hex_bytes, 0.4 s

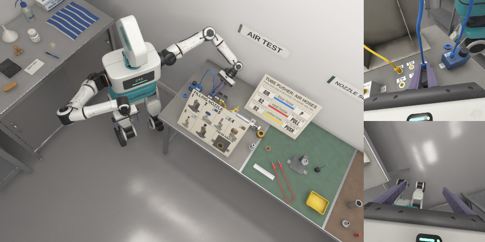R -210 1531 714, 0 100 0, -90 0 -45, 128. L 355 1660 1039, -59 64 -50, -64 1 77, 15. Base. Camera 2592, 7 90 44, 100 -8 0

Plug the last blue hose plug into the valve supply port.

80080080080080080000085C8047A2801778805C53800800800
